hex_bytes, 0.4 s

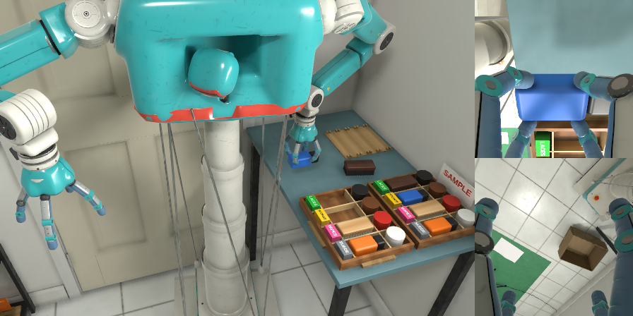R -331 536 528, 0 100 0, 99 0 13, 126, tips 0 -73 123, 72 0 123, 0 72 123, -72 0 123. L 201 762 1008, 0 100 0, 46 0 89, 57, tips 0 35 122, 35 0 122, 0 -35 122, -35 0 123. Base. Camera 864, 0 61 79, 100 0 0

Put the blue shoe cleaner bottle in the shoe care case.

8008008008008008000008008008008008008008008008008008008003194B380181A7F981BAAD800800800800800800800800800800800800800800800
